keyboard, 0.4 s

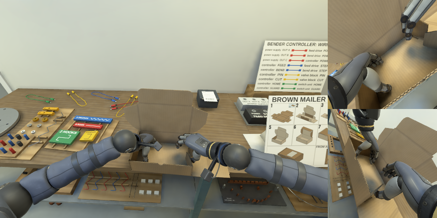R 86 513 378, -25 92 29, -62 -38 68, 57, tips 14 10 125, 21 82 126, 4 82 125, -12 82 122, -27 84 109. L -61 558 407, 11 99 -2, -26 1 -97, 77, tips 15 -1 124, 21 -92 125, 4 -95 125, -12 -93 122, -27 -94 107. Base. Camera 1456, 0 61 80, 100 0 0

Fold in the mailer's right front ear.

R> a41 f4 s12 k11 q1 l2 x3 thumb 1 1 0 L> z5 middle -1 1 0
